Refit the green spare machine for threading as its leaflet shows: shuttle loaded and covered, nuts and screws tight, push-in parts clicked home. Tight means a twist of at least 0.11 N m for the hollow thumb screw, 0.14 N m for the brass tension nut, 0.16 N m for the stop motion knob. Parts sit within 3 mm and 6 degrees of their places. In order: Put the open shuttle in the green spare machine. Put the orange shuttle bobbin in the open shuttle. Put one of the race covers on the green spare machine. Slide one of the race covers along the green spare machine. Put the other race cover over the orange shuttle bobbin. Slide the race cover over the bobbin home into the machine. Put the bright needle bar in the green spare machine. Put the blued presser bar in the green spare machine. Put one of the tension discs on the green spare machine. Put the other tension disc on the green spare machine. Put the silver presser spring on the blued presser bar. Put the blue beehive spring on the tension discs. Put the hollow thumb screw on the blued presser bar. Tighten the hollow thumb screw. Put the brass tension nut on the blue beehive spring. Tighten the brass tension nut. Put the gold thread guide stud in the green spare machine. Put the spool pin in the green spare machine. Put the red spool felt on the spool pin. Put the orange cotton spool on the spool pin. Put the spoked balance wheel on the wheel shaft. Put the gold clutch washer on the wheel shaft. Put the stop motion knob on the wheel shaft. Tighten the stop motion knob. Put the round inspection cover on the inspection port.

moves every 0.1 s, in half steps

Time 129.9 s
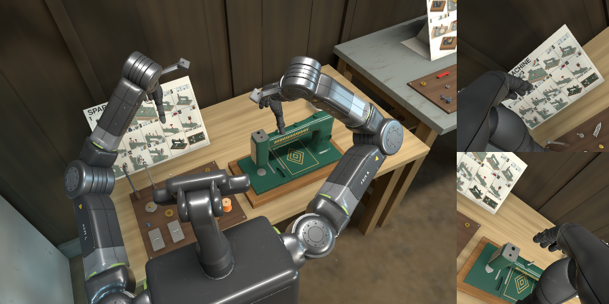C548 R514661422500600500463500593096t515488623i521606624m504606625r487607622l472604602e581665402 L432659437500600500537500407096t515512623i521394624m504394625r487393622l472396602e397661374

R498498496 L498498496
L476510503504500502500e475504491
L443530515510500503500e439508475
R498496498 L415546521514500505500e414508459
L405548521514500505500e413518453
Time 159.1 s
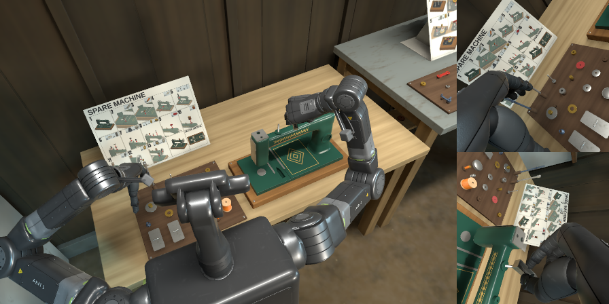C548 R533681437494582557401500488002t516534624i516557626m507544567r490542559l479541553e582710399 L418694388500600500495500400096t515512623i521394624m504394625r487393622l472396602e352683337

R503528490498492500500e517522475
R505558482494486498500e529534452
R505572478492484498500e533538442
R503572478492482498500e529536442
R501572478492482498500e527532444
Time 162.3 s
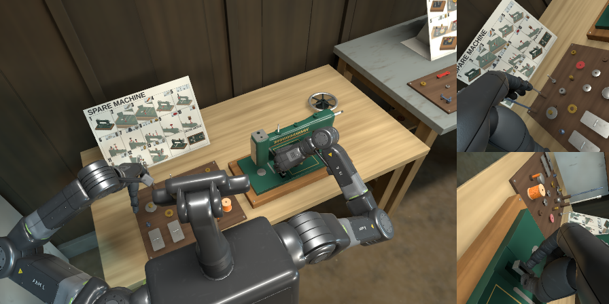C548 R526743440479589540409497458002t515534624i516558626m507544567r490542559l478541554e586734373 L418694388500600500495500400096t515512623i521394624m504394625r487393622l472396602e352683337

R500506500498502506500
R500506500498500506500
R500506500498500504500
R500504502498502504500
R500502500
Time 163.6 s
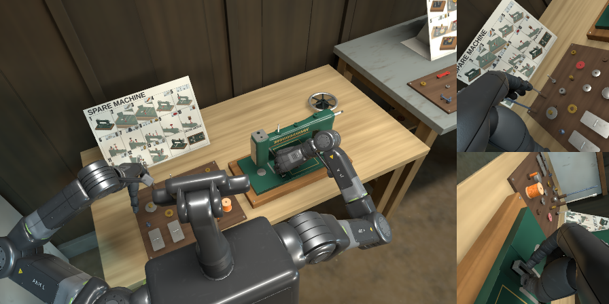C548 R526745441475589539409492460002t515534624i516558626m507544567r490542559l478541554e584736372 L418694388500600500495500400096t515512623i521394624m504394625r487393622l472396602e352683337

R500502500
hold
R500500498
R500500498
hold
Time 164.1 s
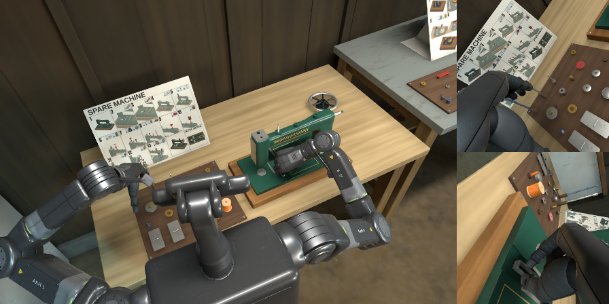C548 R526746441475589539409492460002t515534624i516558626m507544567r490542559l478541554e584736372 L418694388500600500495500400096t515512623i521394624m504394625r487393622l472396602e352683337

R500500498
R500502498
hold
R500500500
Rt502505498i501494498
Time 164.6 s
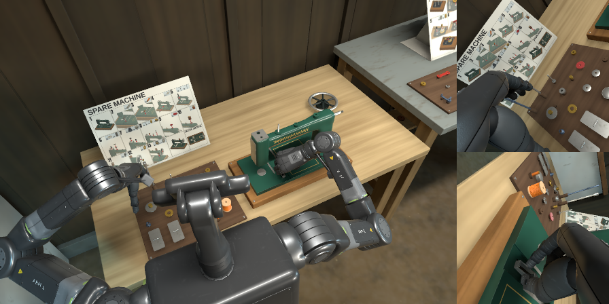C548 R526747441475589539409492460002t515534624i516558626m507544567r490542559l478541554e584736371 L418694388500600500495500400096t515512623i521394624m504394625r487393622l472396602e352683337

R500498498t502506498i501492497
Rt502507498m500501499r500501499l501500499
Rm500501498
Ri501493498r500501498
Rl500500499
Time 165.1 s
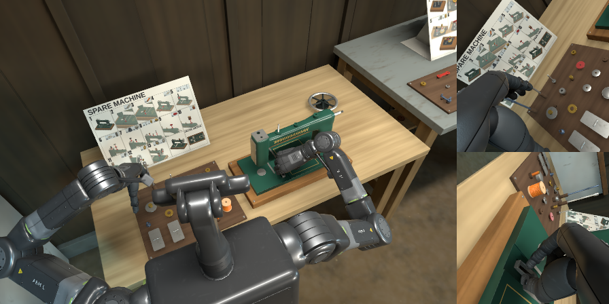C548 R526747441475589539409492460002t515534624i516557626m507545565r490542558l479541553e584736371 L418694388500600500495500400096t515512623i521394624m504394625r487393622l472396602e352683337

hold
Rt501506498i501494498
R498498500t500502499i500497499
Rt500499500i500501500l500500501
Rt500499500
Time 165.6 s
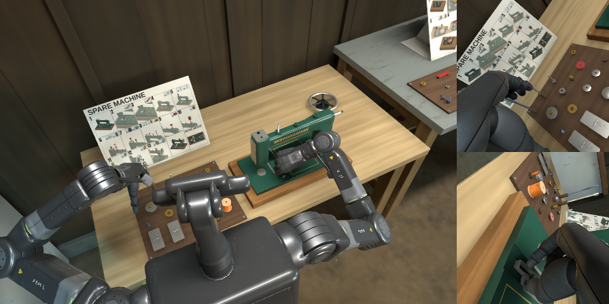C548 R526747441475589539409492460003t515533624i516559626m507545565r490543557l478541552e584736371 L418694388500600500495500400096t515512623i521394624m504394625r487393622l472396602e352683337

Rt500498500i500502500
Rt500497500i500502500
Rt500496500i499504499
Rt500495501i499503500
hold
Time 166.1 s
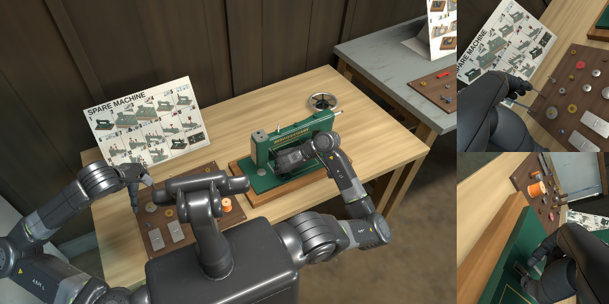C548 R526747441475589539409492460007t515532623i515562625m507545565r490543557l478541553e584736371 L418694388500600500495500400096t515512623i521394624m504394625r487393622l472396602e352683337

Rt501495501
hold
Rt501494501
R500496500
R500494500
R502494500t500494501
R502492496
R502486494
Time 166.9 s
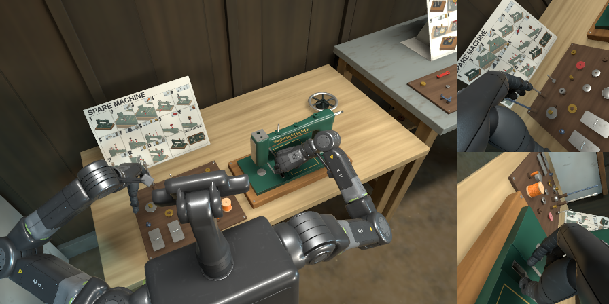C548 R526746441475589539409492460010t515529624i515563626m507545565r490543557l478541553e585736372 L418694388500600500495500400096t515512623i521394624m504394625r487393622l472396602e352683337

R501478490t500499500i500501500m500500502r500499502l501500501
R503472486t500504500i500502500m500499505r500498503l500500502
R507468478m499500504r500498504
R509466473m499501504r500498504
R507472480m499501503r500498503l501498503
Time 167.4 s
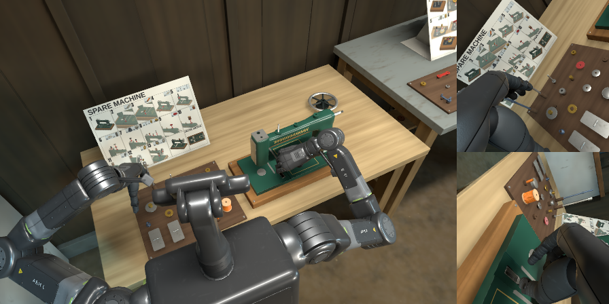C548 R528739437475589539409492460011t515529624i515565626m506544569r490540562l478541555e587734370 L418694388500600500495500400096t515512623i521394624m504394625r487393622l472396602e352683337

Ri500499499m500500502r500499503l501498504
Rm500500502
Rm500500502
Rr500501501l500500501
Rl500500501
Rm500499501r500501501
hold
R498496496m500499501
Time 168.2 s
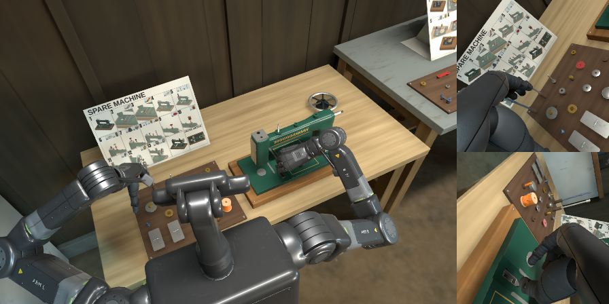C548 R528738436475589539409492460010t515529624i515564625m506544573r491540566l479539559e587733370 L418694388500600500495500400096t515512623i521394624m504394625r487393622l472396602e352683337

R484488469498502492500m500500501
R466478436495506482500
R446478429491506480500
R435484442487506489500e498486528
R427490456484506493500e486490541
